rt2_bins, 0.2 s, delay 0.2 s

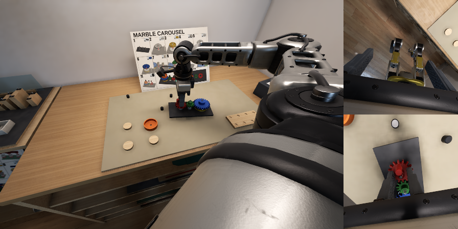R 373 -401 864, 0 -1 -100, 75 -66 0, 26. L 317 128 1114, 0 0 -100, 0 -100 0, 110. Base. Head -46 46. Camera 96 -58 1229, 49 -50 -72, -72 -70 0

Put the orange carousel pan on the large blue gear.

0 131 143 139 128 128 128 196 128 128 128 128 128 128 0 128 128 128 128 128
